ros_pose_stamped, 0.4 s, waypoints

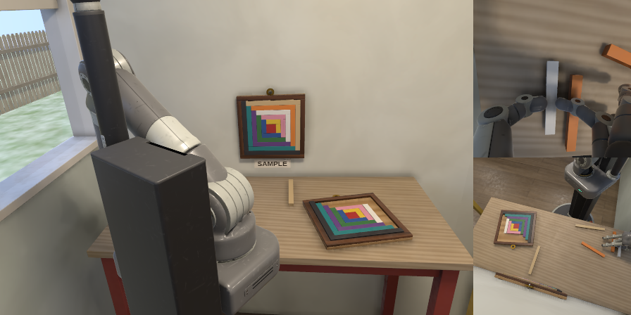R 154 539 863, 16 1 -99, 56 -82 8, 12, tips 0 -20 158, 30 120 161, 0 15 160, -30 120 161. Base. Camera -383 -481 1573, 66 63 -40, 67 -74 -6
pose: {position: {x: 0.1537, y: 0.5386, z: 0.8627}, orientation: {x: 0.951, y: 0.298, z: 0.077, w: 0.019}}
gripper: {position: 0.0124}
thumb: {thumb_x: 0.0000, thumb_y: -0.0203, thumb_z: 0.1577}
index: {index_x: 0.0303, index_y: 0.1201, index_z: 0.1608}
middle: {middle_x: 0.0000, middle_y: 0.0154, middle_z: 0.1597}
ring: {ring_x: -0.0303, ring_y: 0.1203, ring_z: 0.1610}
base: {forward: 0.0000, left: 0.0000, turn_left: 0.000}

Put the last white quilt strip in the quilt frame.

pose: {position: {x: 0.1545, y: 0.5382, z: 0.8843}, orientation: {x: 0.951, y: 0.298, z: 0.077, w: 0.019}}
gripper: {position: 0.0000}
thumb: {thumb_x: 0.0000, thumb_y: -0.0172, thumb_z: 0.1567}
index: {index_x: 0.0303, index_y: 0.1073, index_z: 0.1694}
middle: {middle_x: 0.0000, middle_y: 0.0125, middle_z: 0.1584}
ring: {ring_x: -0.0303, ring_y: 0.1112, ring_z: 0.1675}
base: {forward: 0.0003, left: 0.0000, turn_left: 0.000}
